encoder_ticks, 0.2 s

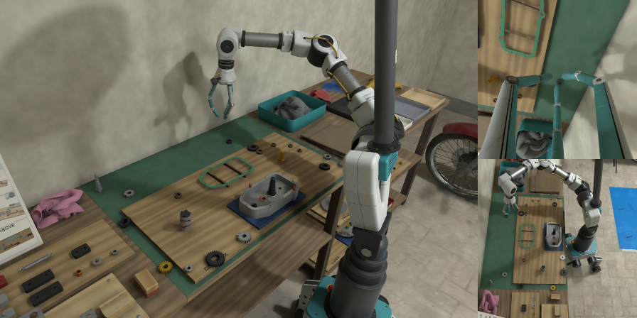R joints 136 27 -117 66 -61 90 -120, 691 -132 184, 5 1 -100, 89 -46 4, 24, tips 0 -18 199, 16 9 200, -16 9 200. Torso joints 184. Base. Camera -58 970 872, 43 -71 -56, -84 -54 3
3593,2352,712,2802,1354,3068,685,24,0,-18,199,16,9,200,-16,9,200,184,0,0,2048

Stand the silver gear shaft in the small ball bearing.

3593,2351,712,2802,1354,3068,685,24,0,-18,199,15,9,200,-16,9,200,184,6,34,2041
